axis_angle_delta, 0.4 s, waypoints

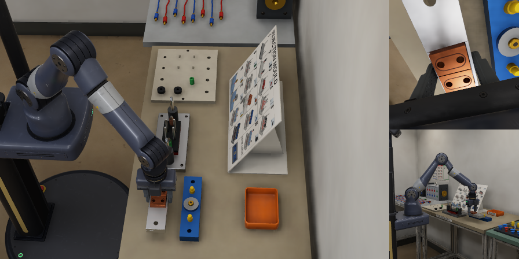R 462 -281 62, 0 0 -100, 100 2 0, 56. Base. Camera 698 -1220 1523, -8 64 -77, 100 8 -4

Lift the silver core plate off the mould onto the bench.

position: 0.0 0.2 -4.5; rotation: -0.86 -0.36 0.37 0.1; gripper: 4.5
base: 0.0 0.0 0.0
